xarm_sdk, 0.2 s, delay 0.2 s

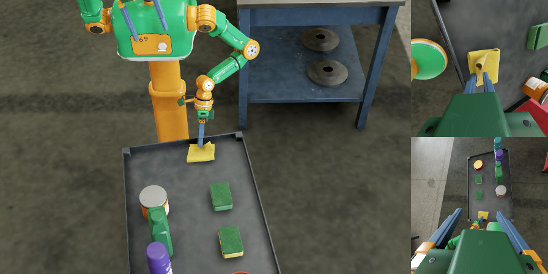R 317 37 1412, 40 31 -87, 6 -95 -31, 80. L 251 152 859, 44 -11 -89, 90 7 43, 15. Camera 1494 255 2271, -67 -4 -74, -2 100 -4
right.set_servo_cartesian([316.8, 37.3, 1412.5, -160.5, -23.3, -4.2])
right.set_gripper_position(850)
left.set_servo_cartesian([251.0, 152.3, 859.3, 154.0, 7.3, 91.1])
left.set_gripper_position(162)

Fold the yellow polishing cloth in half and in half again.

right.set_servo_cartesian([316.1, 37.3, 1412.7, -160.5, -23.3, -4.2])
left.set_servo_cartesian([246.5, 156.1, 889.5, 157.3, 7.6, 92.1])
left.set_gripper_position(385)
